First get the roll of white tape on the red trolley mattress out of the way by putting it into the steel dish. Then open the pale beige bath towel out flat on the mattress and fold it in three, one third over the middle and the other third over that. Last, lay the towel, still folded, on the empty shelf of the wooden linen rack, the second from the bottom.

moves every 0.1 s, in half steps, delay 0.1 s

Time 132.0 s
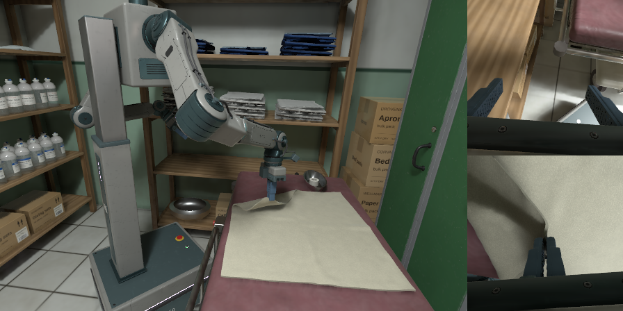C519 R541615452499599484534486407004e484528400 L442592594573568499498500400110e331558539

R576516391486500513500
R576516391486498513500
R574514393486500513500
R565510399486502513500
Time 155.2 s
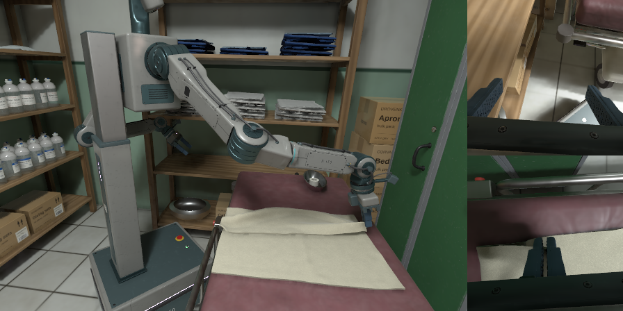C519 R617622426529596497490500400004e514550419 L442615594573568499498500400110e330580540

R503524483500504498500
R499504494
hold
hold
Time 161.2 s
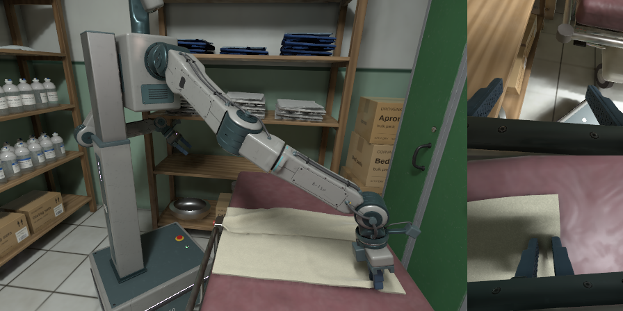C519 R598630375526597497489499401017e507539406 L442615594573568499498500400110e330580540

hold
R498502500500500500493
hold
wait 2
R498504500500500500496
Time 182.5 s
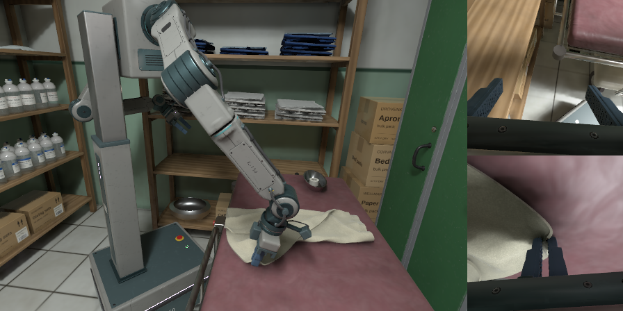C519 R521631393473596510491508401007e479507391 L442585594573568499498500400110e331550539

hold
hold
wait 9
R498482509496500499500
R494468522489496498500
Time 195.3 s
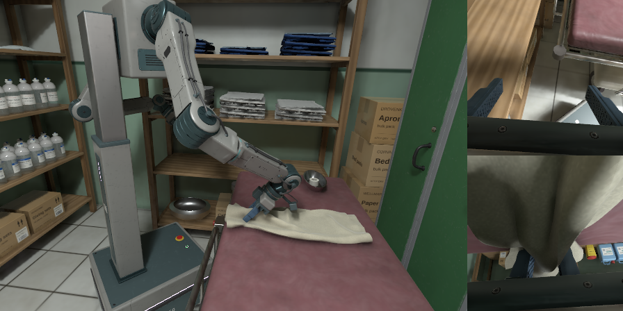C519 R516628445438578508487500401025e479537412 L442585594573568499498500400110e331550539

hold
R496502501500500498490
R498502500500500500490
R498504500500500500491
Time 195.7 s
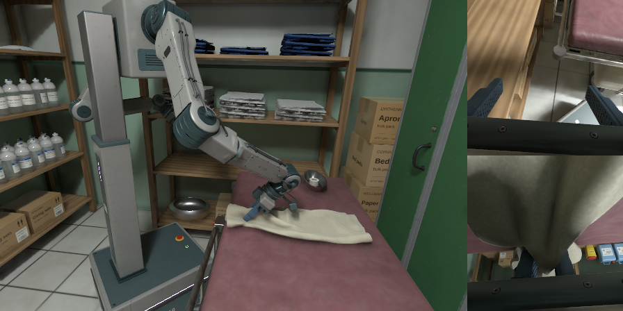C519 R516628445439579508487500401018e479537412 L442585594573568499498500400110e331550539

R498504500500500500491
R498502500500500498491
hold
hold
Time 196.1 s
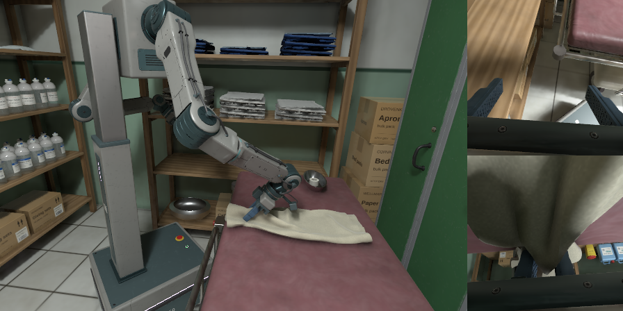C519 R516628445438578508487500401018e479537412 L442585594573568499498500400110e331550539

R498504500
R498504500500500500492
R496504501500500500492
hold
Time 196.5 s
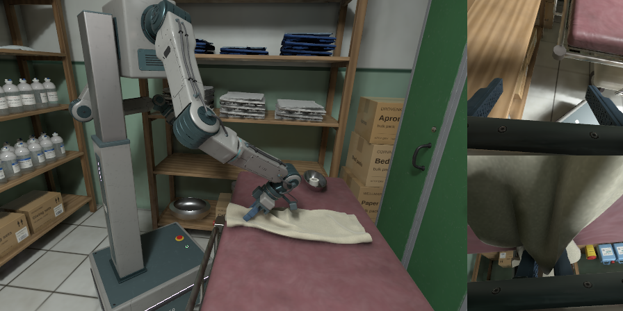C519 R516628445438578508487499401016e479537412 L442585594573568499498500400110e331550539

R498502500
hold
hold
R496504501
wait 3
R496482503 L502496500492494500473
R498464511502504500500 L504492499481486498470
R503458532502510500500 L506488499471478498500
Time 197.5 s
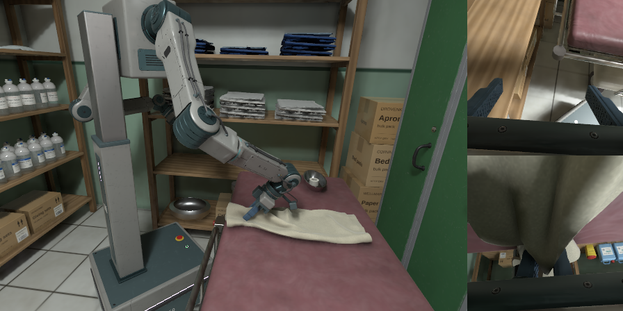C519 R516627445439579507487499401015e479537411 L442585594573568499500498400110e331550539

R507462556502518500500 L506488499467474497500
R511470575502524500500 L506488499463472497500
R511476585502526502500 L506488499461472498500
R514478589502528502500 L508486498461472498500
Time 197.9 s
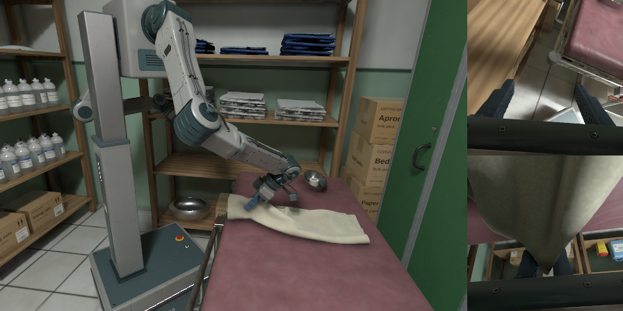C519 R518621454440579514478500402015e480535409 L444583593574567497514479403080e331551540

R514480589502530502500 L508486498461472498500
R514482589500532500500 L508486498461470498500
R514484589502532500500 L508486498461470500500
R516484589502532500500 L508486498461472500500
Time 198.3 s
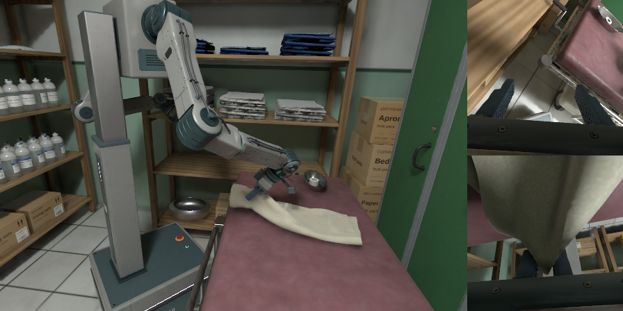C519 R520619468442578523463500407015e481538413 L445581593576565494529459414080e332552542

R518486588502532502500 L507486496461472500500
R518488588500534502500 L507486496461472500500
R518490588500534502500 L507486496461472500500
R520492588502536500500 L508486498459472500500
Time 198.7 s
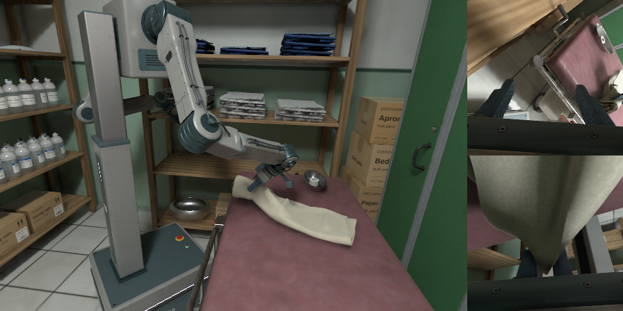C519 R523617483447578533447500415015e480543418 L447579592577564493542441431080e333553542

R522492585502536500500 L506486499459474500500
R522494585502536500500 L506486499459474500500
R522494585502536500500 L506486499459474500500
R522496585502536500500 L507486496459472500500
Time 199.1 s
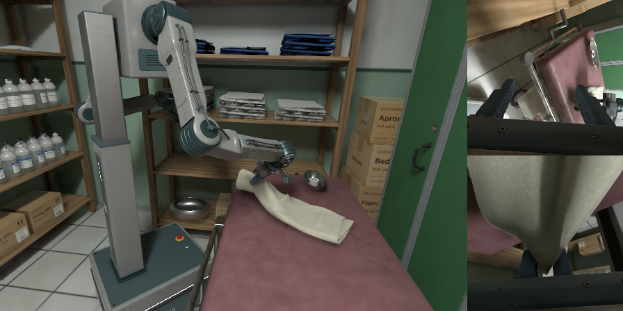C519 R527616496454577543432501426015e480547424 L448577592578562490551428453080e334554543

R522496585502534500500 L507486496459472500500
R521496583500534502500 L507486496459474500500
R520496586500532500500 L508486498459474500500
R517496584500530500500 L506486499460474502500
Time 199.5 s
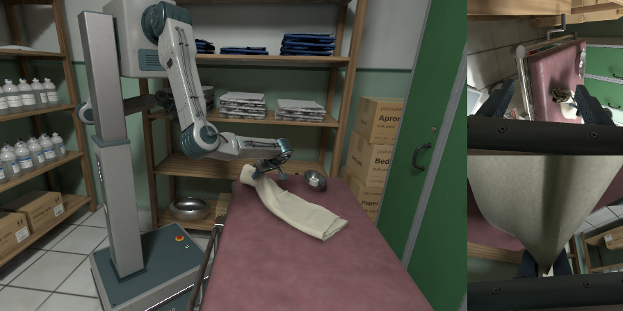C519 R530616510462577552420501440015e479552432 L450575591579560488557420480080e335554543

R516498587502526500500 L506486499460474502500
R513498585502524500500 L505484497460476502500
R511500585502520500500 L507484496460476502500
R507500586500518500500 L507486496458476503500
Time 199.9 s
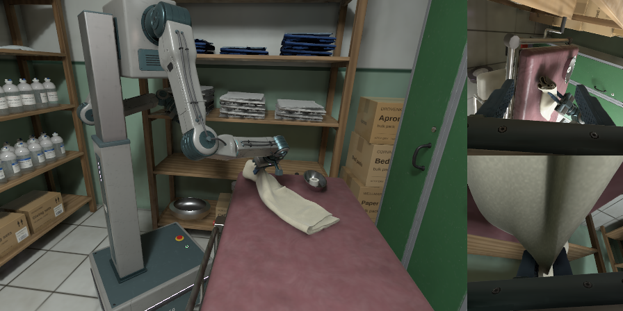C519 R533616524469576557413501452015e477558441 L451572591580558486559420507080e336555544

R506500589500514500500 L508486498458476503500
R502500589500512500500 L508486498458476505500
R500498590 L506486499458476505500
R498500588500508500500 L505484497458476505500
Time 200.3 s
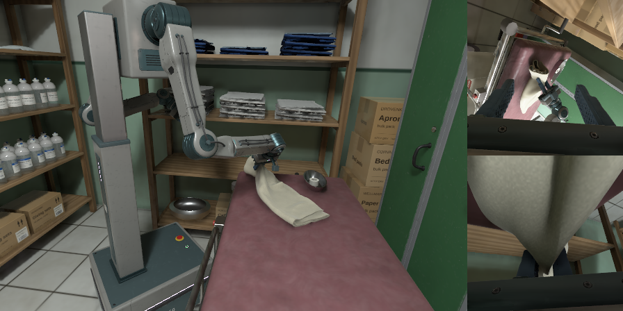C519 R534617539473576559409501458015e476562453 L453570590581556484558426534080e337556546

R498500588 L505486497458476505500
R498500590 L507484496458476505500
R498500590 L507486496458476503500
R496502589 L507486496458476503500
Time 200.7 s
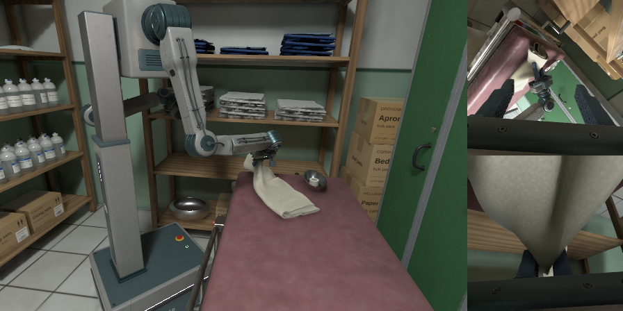C519 R534617553474576559409500459015e475565467 L454568590582554482553438558080e338557546

R491504588 L507486496458478505500
R487506584 L507484496458478505500
R485508585502500500500 L507484496458478505500
R480512582 L507486494458478505500
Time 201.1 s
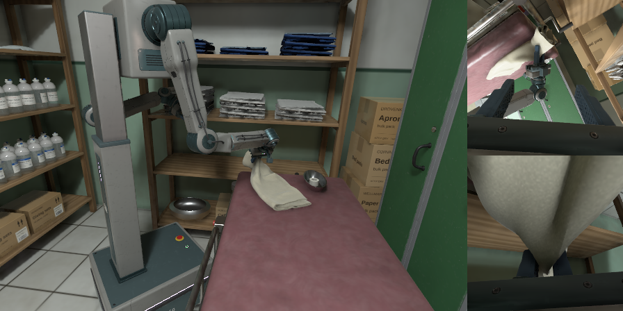C519 R533619567474576559409500459015e474566481 L456566590584551480546456577080e340558547

R478514582502498500500 L507486494456478507500
R471518579502496500500 L507484494456478507500
R469520578502494500500 L507484496456480507500
R467522576502492500500 L507484496456480507500
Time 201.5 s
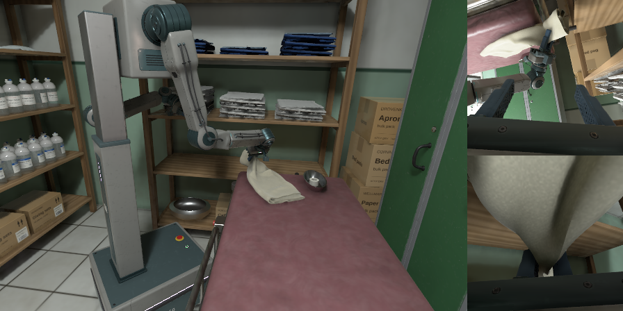C519 R529622581472576559410501457015e473566493 L457564589584549478536478591080e341558547

R468520572 L505486497460480506500
R476514552500496500500 L504490497470486504500
R486506529500498500500
hold
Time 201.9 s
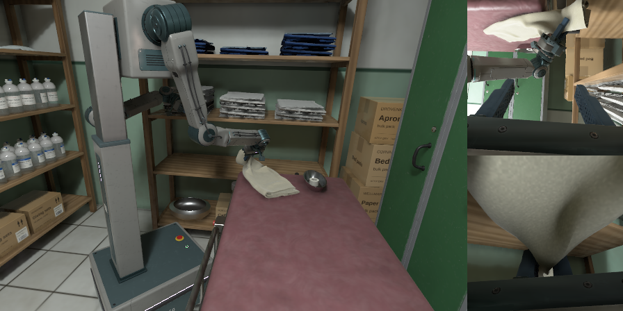C519 R524625592470575559411501454015e472564503 L458562589585547477527499596080e343559547

R498498500
hold
hold
hold
hold
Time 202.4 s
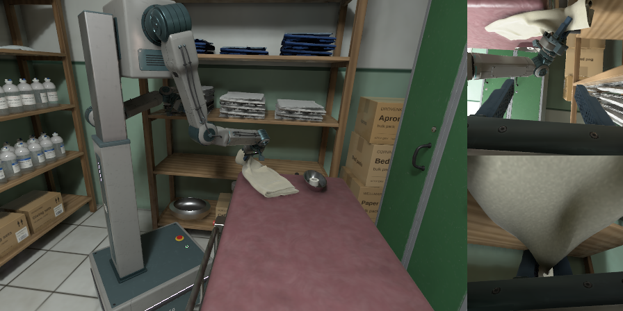C519 R524625592470575558411501454015e472564505 L458562589585547476527500596080e342559548

R500496498 L498498498
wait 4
L498502498
R500496498e500508500 L498506498e502508498
Re500514498 L498510498e502514498
Re498520498 L500514498e504520499
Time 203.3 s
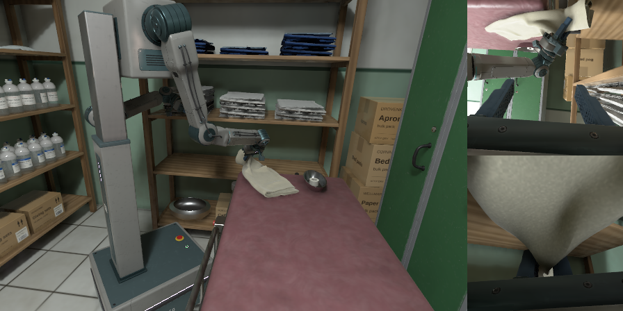C519 R524625592470575558411501454015e472564504 L458563588585547476527500596080e342559548

Re498524498 L500518498e502524500
Re496528499 L500524498e502528500
Re496534499 L498530498e500532500
R498496500e496538499 L498534500e500538500
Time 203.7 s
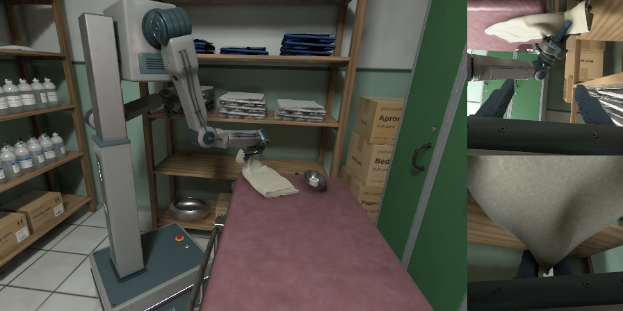C519 R524625592470576558411501454015e472568504 L458566588585547476527500596080e342562547

Re496542499 L498538500e500542502
Re496546499 L498540500e502546502
Re498548500 L500544498e502548500
Re498550500 L500548498e502550500
